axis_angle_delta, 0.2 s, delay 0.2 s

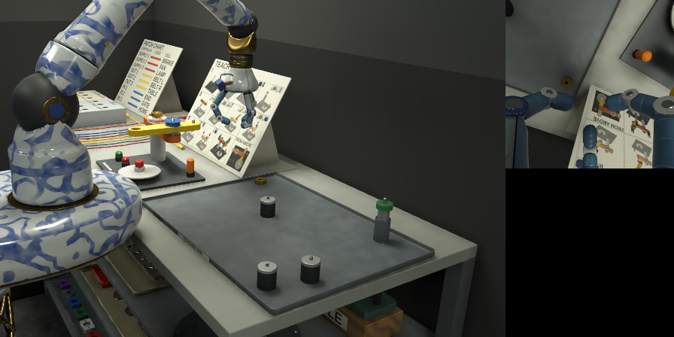R 549 196 159, -2 1 -100, 0 100 1, 42, tips 0 -29 133, 25 14 133, -25 15 133. Base. Camera -82 -987 499, 47 82 -32, 87 -49 3

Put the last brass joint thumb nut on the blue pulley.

position: 4.5 -4.1 -7.7; rotation: -0.11 -0.21 0.97 3.1; gripper: 4.2; thumb: 0.0 0.0 0.0; index: 0.0 0.0 0.0; middle: 0.0 0.0 0.0
base: 0.0 0.0 0.0
